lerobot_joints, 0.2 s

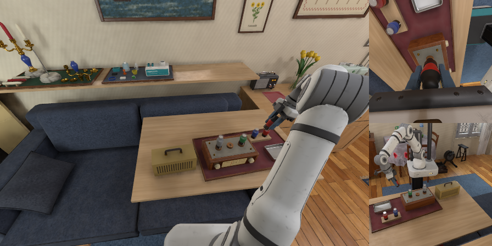R joints 36 34 80 17 78 48, 553 -277 258, 0 35 -94, -100 -1 0, 35. Torso joints 522. Base. Head 0 41. Camera 8 150 745, 75 0 -66, 0 -100 0
{"j1.pos": 35.6, "j2.pos": 34.0, "j3.pos": 80.5, "j4.pos": 16.6, "j5.pos": 78.3, "j6.pos": 48.4, "grip.pos": 32, "t1.pos": 521.9, "forward.pos": 0.0, "left.pos": 0.0, "turn_left.pos": 0.0, "pan.pos": 0.0, "tilt.pos": 41.3}

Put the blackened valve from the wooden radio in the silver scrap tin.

{"j1.pos": 40.9, "j2.pos": 42.0, "j3.pos": 70.8, "j4.pos": 20.9, "j5.pos": 85.6, "j6.pos": 46.0, "grip.pos": 27, "t1.pos": 521.8, "forward.pos": 0.0, "left.pos": 0.0, "turn_left.pos": 0.0, "pan.pos": 0.0, "tilt.pos": 41.3}
